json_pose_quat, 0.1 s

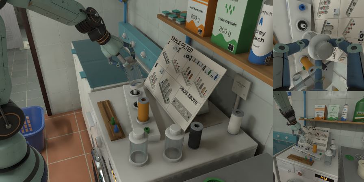R 450 165 221, 61 3 -79, 66 -56 49, 53, tips 0 -34 146, 30 18 146, -30 18 146. Base. Camera 169 -694 659, 29 79 -54, 94 -35 0
{"arm": {"position": [0.450, 0.165, 0.221], "rotation": [0.139, 0.835, 0.446, 0.290], "gripper": 0.053, "thumb": [0.000, -0.034, 0.146], "index": [0.030, 0.018, 0.146], "middle": [-0.030, 0.018, 0.146]}, "base": [0.000, 0.000, 0.000]}

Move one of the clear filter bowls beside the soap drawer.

{"arm": {"position": [0.423, 0.213, 0.213], "rotation": [0.101, 0.862, 0.421, 0.263], "gripper": 0.038, "thumb": [0.000, -0.018, 0.141], "index": [0.012, 0.007, 0.139], "middle": [-0.011, 0.007, 0.139]}}
